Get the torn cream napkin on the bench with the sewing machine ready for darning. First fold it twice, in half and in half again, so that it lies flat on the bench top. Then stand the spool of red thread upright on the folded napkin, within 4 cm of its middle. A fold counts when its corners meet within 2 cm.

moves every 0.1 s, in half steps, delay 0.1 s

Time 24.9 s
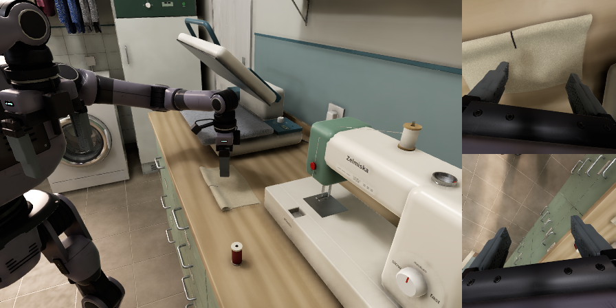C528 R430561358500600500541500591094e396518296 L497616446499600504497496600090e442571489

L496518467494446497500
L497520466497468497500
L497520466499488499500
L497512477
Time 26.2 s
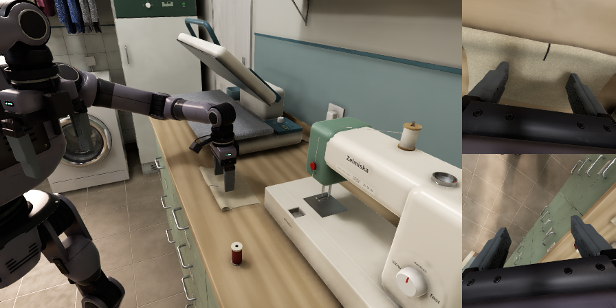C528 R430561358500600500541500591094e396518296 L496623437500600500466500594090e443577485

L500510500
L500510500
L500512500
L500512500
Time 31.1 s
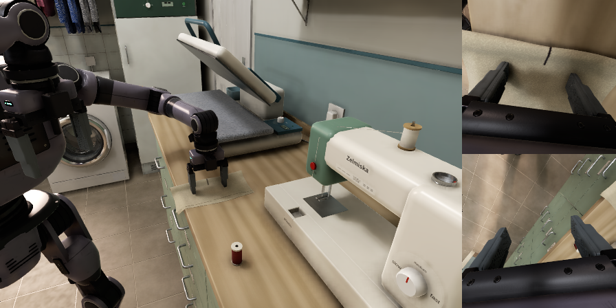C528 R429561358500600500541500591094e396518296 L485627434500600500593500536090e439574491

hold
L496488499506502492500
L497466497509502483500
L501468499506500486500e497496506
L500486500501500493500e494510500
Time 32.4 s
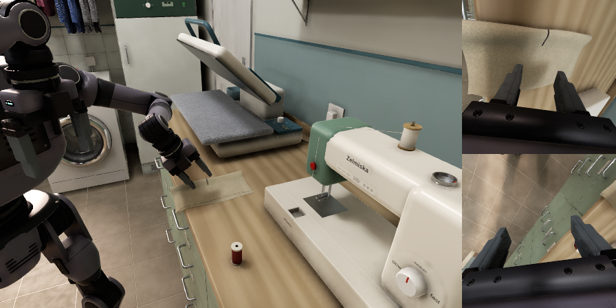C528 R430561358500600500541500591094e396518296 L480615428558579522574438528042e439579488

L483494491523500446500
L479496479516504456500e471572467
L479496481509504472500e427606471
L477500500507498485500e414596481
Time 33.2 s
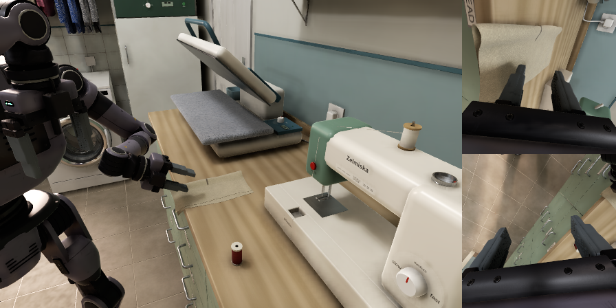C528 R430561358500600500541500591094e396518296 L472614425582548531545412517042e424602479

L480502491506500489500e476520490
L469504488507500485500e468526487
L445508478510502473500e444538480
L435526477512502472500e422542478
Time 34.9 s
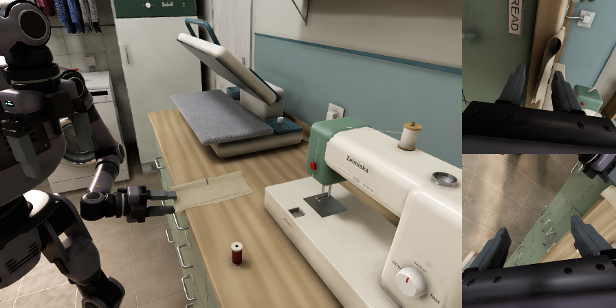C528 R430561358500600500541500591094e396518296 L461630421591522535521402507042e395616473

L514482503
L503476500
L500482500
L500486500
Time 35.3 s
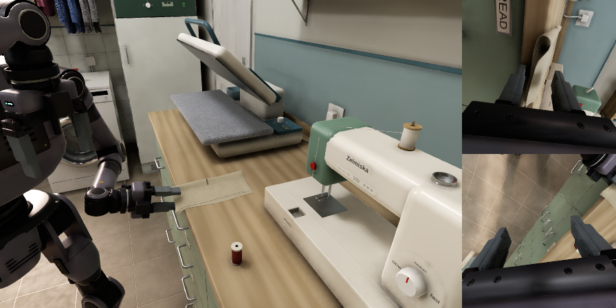C528 R430561358500600500541500591094e396518296 L463626422591522535521402507042e397615473

L500488500e493504496
L500488500e486506494
L499488499e485504493
L500490500e489502494
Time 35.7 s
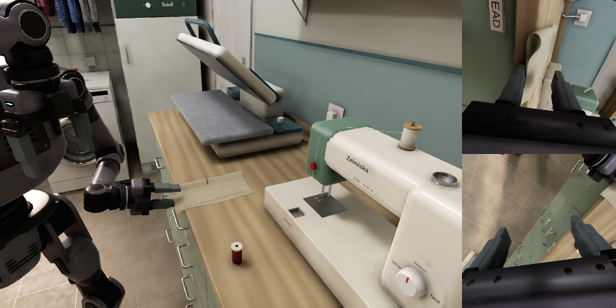C528 R430561358500600500541500591094e396518296 L463623422591522535521402507042e395616473

hold
L500498500
L500500500500500500460
L500500500500500500460
L500500500500500500460
hold
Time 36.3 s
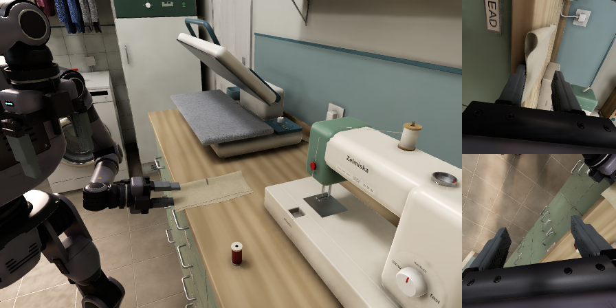C528 R430561358500600500541500591094e396518296 L463623422591522535521402507042e394616473

L500500500500500500463
hold
hold
hold
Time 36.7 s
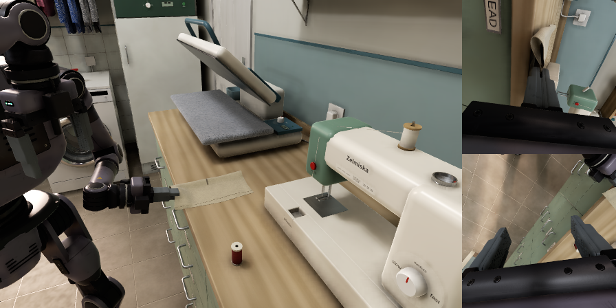C528 R430561358500600500541500591094e396518296 L463623422591522535521402507002e394616473

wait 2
Le510498502
Le531492506
Le549488510
Le554486509
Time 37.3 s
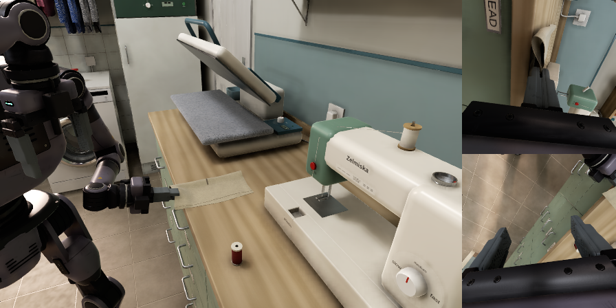C528 R430561358500600500541500591094e396518296 L463623422591522535521402507002e397615473

L504496501499498501500e554484506
L518482507496498507500e551480509
L532472513493500515500e539482512
L542472517491500523500e532484513
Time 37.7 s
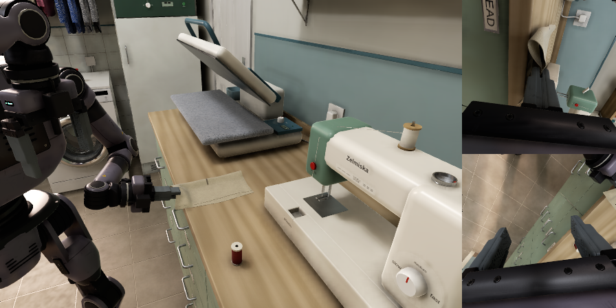C528 R430561358500600500541500591094e396518296 L465621422590524535522403509002e408612475

L549476519488500528500e530482510
L549482519484498541500
L539488517478498552500
L524494510474500556500
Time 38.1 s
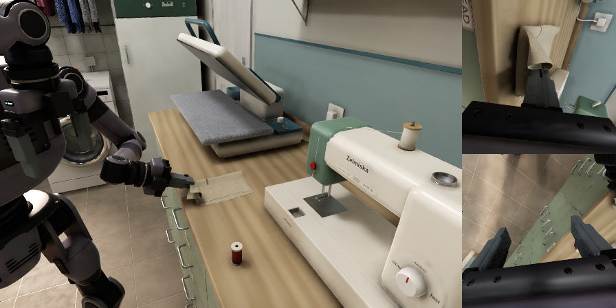C528 R430561358500600500541500591094e396518296 L475616426582547533544412516002e415608477

L511498503477500554500
L506500497481502544500e537486489
L504502499484500535500e562446529
L503500503487500532500e560434542
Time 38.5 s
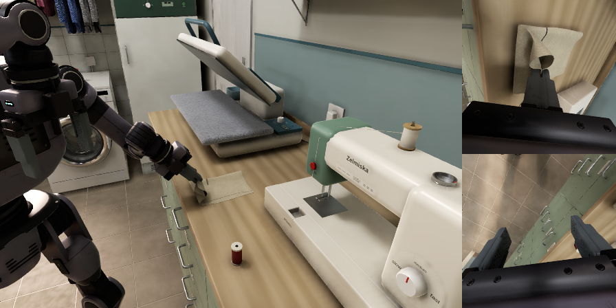C528 R430561358500600500541500591094e396518296 L479615427556580521575440529002e426603477

L501500504487500535500e542448526
L501502501481500544500e534460512
L503500500477498554500e538454513
L504500501475500558500e539448514
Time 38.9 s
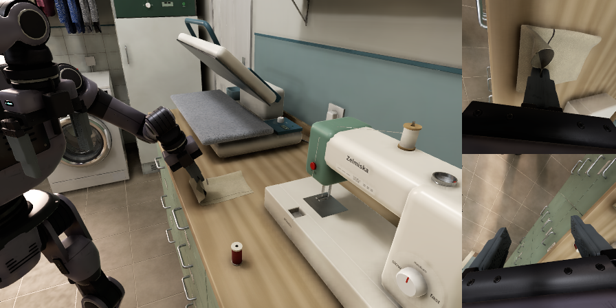C528 R429561358500600500541500591094e396518296 L479615428535593513587463533002e432595480

L504498501475500558500e535448513
L504498501475500558500e532452507
L504498501475500555500e531456497
L507500501475500555500e531460489
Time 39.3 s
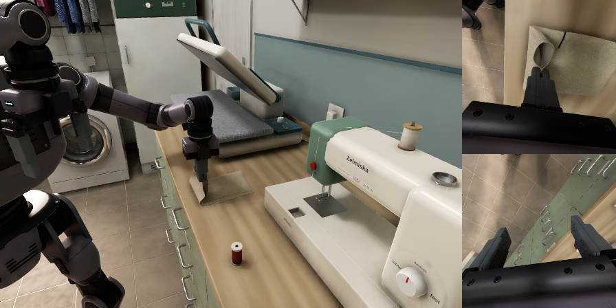C528 R430561358500600500541500591094e396518296 L481615429492600497593508536002e440584483

L516498504480500548500e534460483
L535498513490500524500e530462485
L552498522500498500500e524462490
L562502526507498482500e517462500
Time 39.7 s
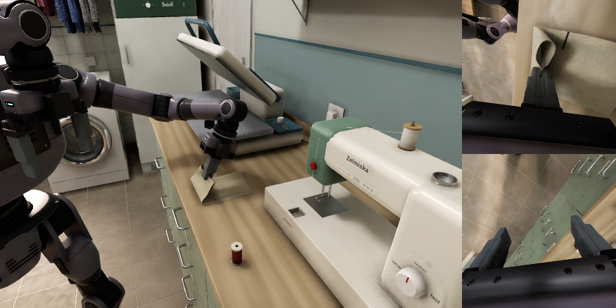C528 R430561358500600500541500591094e396518296 L486614430461591484585542532002e448573479

L565508529510500476500e511474497
L563512527507500485500e516486482
L559518523
L556528523
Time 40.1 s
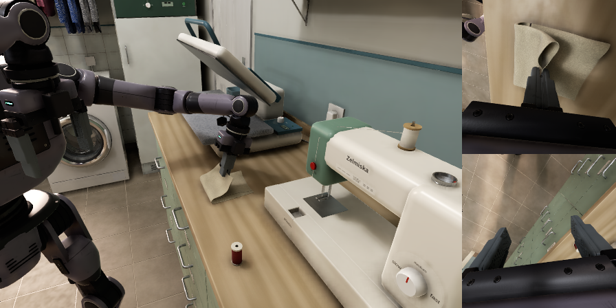C528 R429561358500600500541500591094e396518296 L498616435472595488589530534002e451569477

L547532519
L535534516501500499500
L524530510
L513516504
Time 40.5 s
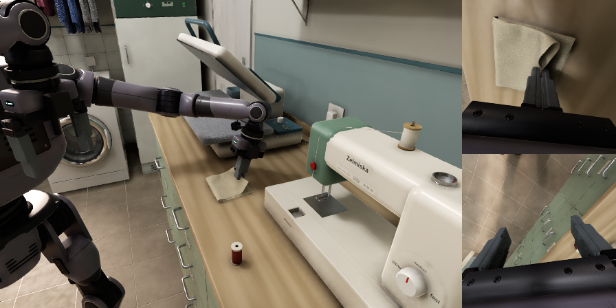C528 R430561358500600500541500591094e396518296 L509623440472595489589530535002e456569466

hold
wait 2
L500500500500500500514
hold
hold
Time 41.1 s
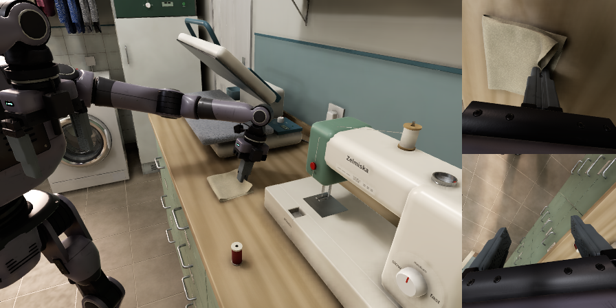C528 R430561358500600500541500591094e396518296 L511624440473596489589530535002e456569466

hold
hold
hold
hold
L501490501
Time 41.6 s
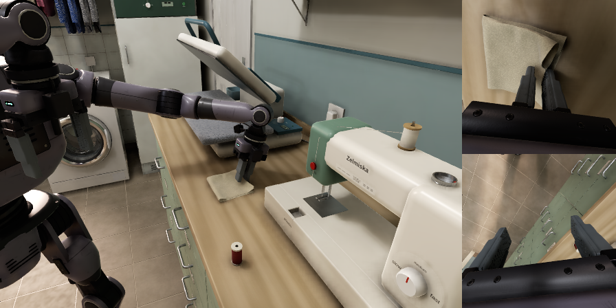C528 R430561358500600500541500591094e396518296 L511624440473596489589530535016e456569466

L504480501
L508470503
L510466504500500500490
L500476514504500490500
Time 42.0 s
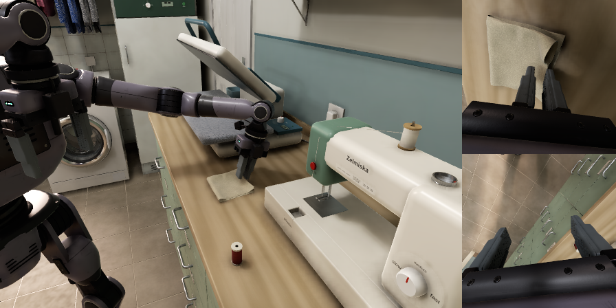C528 R430561358500600500541500591094e396518296 L511620441473596489589529535016e456567465

L488490528510500479500
L480498539512500472500
L477500539512500469500
L480514528510500476500
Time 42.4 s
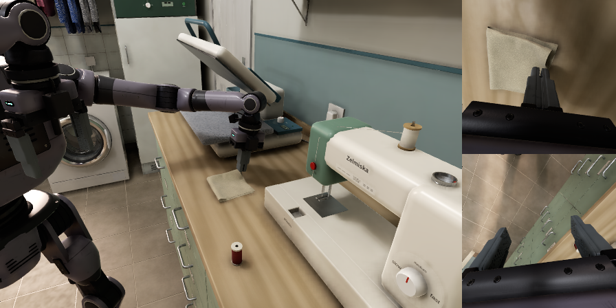C528 R430561358500600500541500591094e396518296 L510617446486599495592515536002e451567478

L486534520506500483500
L493544513504500490500
L497540506
L500524500
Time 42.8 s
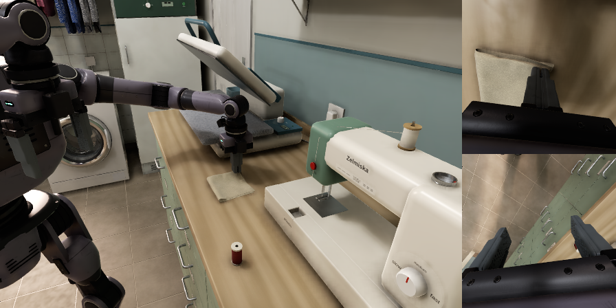C528 R430561358500600500541500591094e396518296 L506623451500600500593500537002e444569488

hold
L500488500
L500474500
L501462499
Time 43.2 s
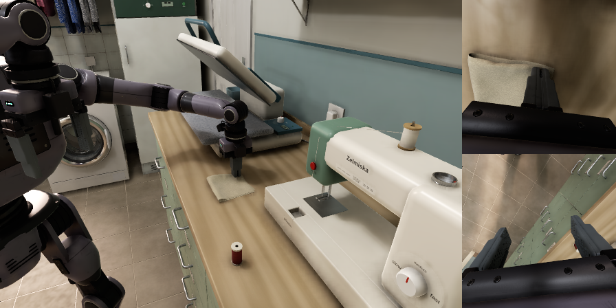C528 R430561358500600500541500591094e396518296 L506625451500600500593500537002e444569488

L499460499
L500472500
L500488500
hold
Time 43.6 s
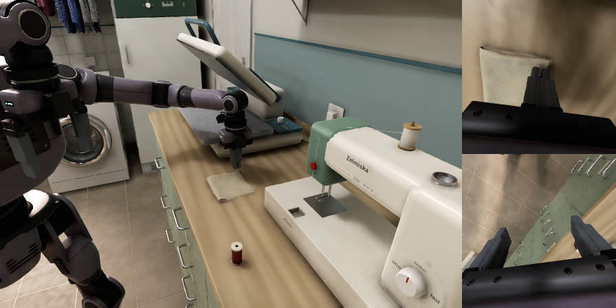C528 R430561358500600500541500591094e396518296 L506618451500600500593499537002e444567489

hold
L499486473499500499500
L498474446497500497500
L498464424496500496500e521494473
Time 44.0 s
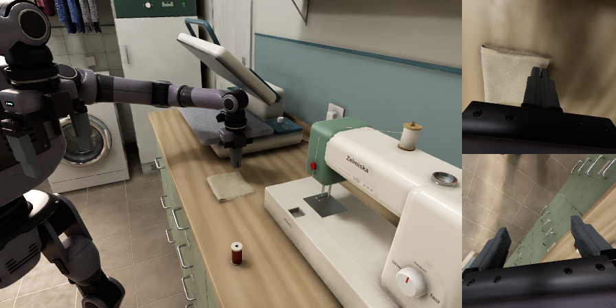C528 R430561358500600500541500591094e396518296 L506617449501600500593499537002e445567488

L498464409494500494540
L497470400494500494540
L495478395494500494540
L497486394496500493540
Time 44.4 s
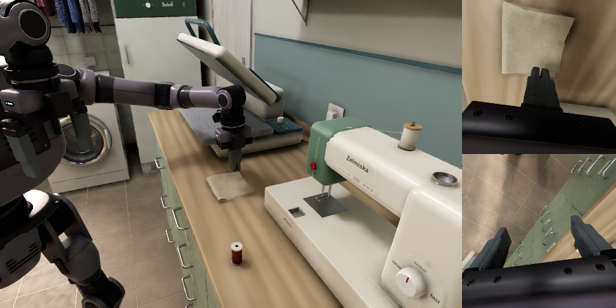C528 R430561358500600500541500591094e396518296 L505609431505600496593497537002e450567480

L497494394496500493540
L495496392494500494533
L495496392494500494500
L497496394494500494500
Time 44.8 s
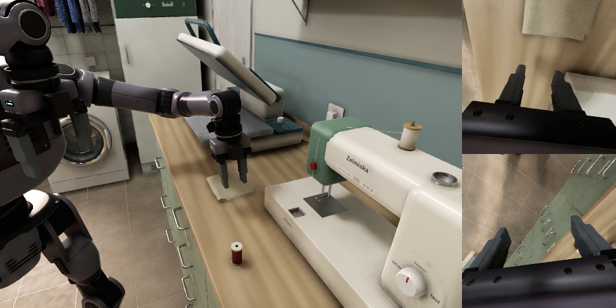C528 R430561358500600500541500591094e396518296 L504607405510599493593494537050e456570463

L497496394494500494500
L495498392496500493500
L495500392496500493500
L497506402
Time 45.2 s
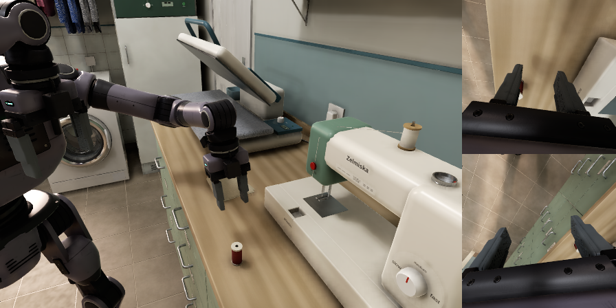C528 R430561358500600500541500591094e396518296 L503606381515598489592490537050e459570445

L497512411
L496514431499500499500
L496514450
L500508475
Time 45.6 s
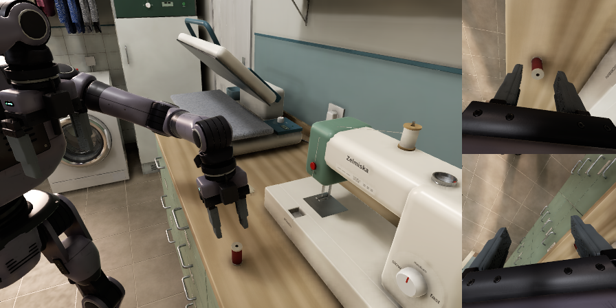C528 R430561358500600500541500591094e396518296 L502608364516598489592490537050e458569431

hold
L500500500
hold
L501504501499500501500
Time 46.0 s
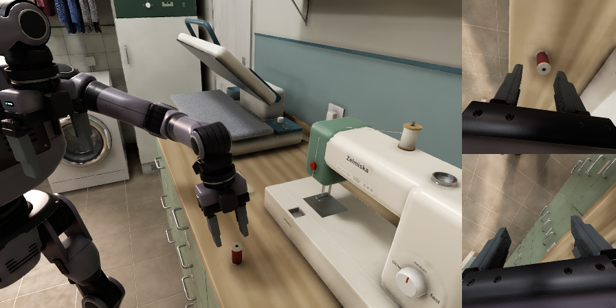C528 R430561358500600500541500591094e396518296 L502609362516598488592489537050e457569430

L506516506497502508500
L510532507496502516500
L510544504496500516500
L507548499497500508500
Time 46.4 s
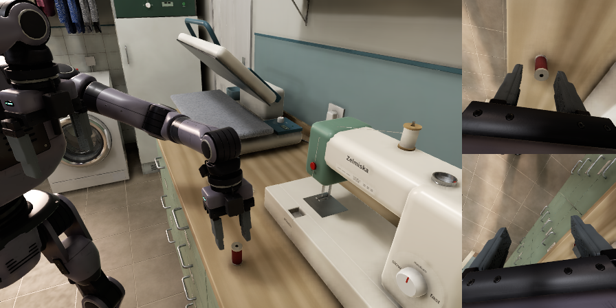C528 R430561358500600500541500591094e396518296 L504614363508599486593497537050e457570429

L506546497
L503538494
L500522497500500500500
hold
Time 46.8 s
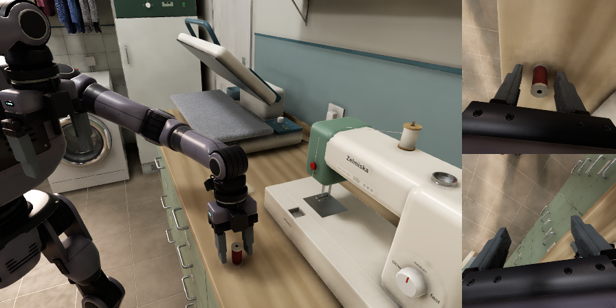C528 R430561358500600500541500591094e396518296 L504623362506599485593500537050e455572427

L501500501
hold
hold
L500500500500500500470
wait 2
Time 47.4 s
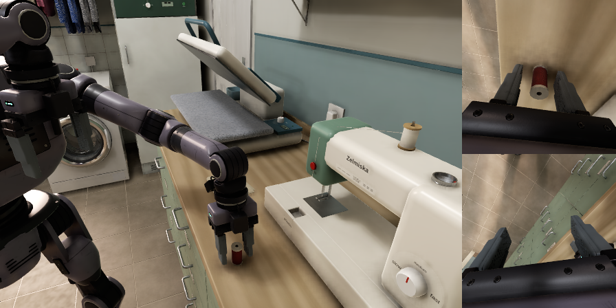C528 R430561358500600500541500591094e396518296 L505623362506599485593500537050e455573426

hold
hold
hold
L500498503500500500495
L500486514
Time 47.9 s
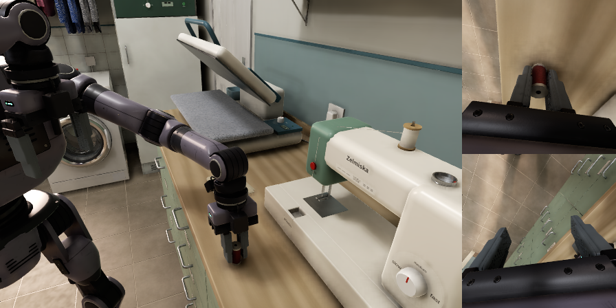C528 R430561358500600500541500591094e396518296 L505623362506599485593500537024e455573426

L498470530e511492540
L497454551
L495448569
L494454588
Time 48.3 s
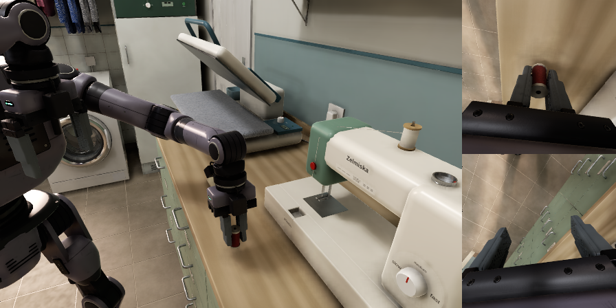C528 R430561358500600500541500591094e396518296 L504616371506599485593500537024e457572434

L493466599
L493482607
L493496610
L492504612
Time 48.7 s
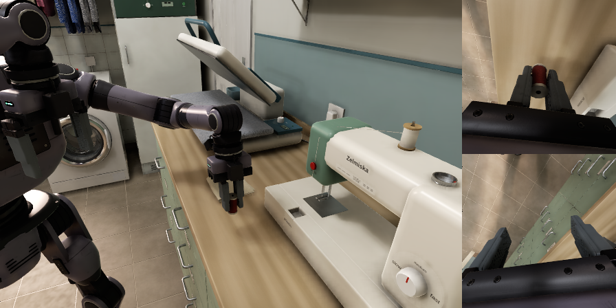C528 R430561358500600500541500591094e396518296 L503610392506599485593500537024e457572454

L493504607
L493504607500500500500
L492508609
L493516602e461484577
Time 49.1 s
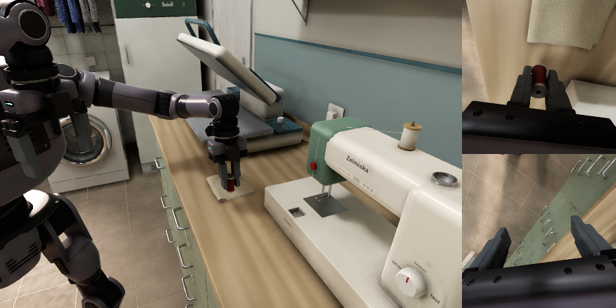C528 R430561358500600500541500591094e396518296 L501611416506599485593500537024e451572474

L494524590
L495528569
L497524548
L498514524
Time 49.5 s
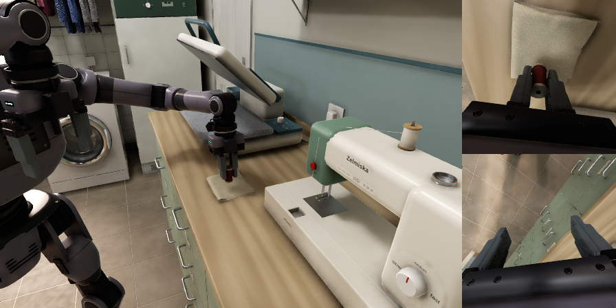C528 R430561358500600500541500591094e396518296 L500616433505599485593501537024e443570488

L500504508501500499500
L500502500
hold
hold
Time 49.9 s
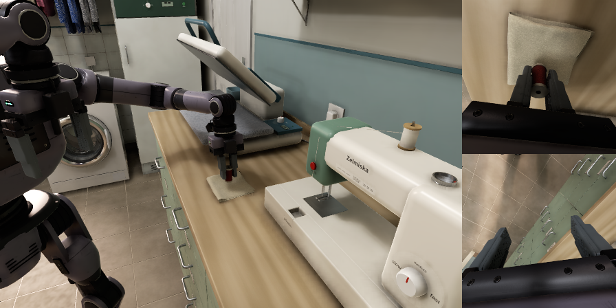C528 R430561358500600500541500591094e396518296 L500618435506599485593500537024e442569490

hold
L500502500
L500506500
L500510500
L500512500
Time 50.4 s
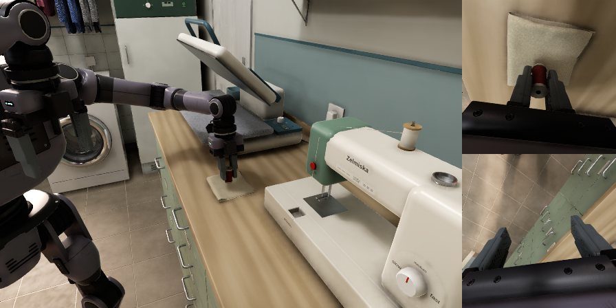C528 R430561358500600500541500591094e396518296 L500618435506599485593500537024e442570490

L500512500
L500512500
L500512500
L500512500
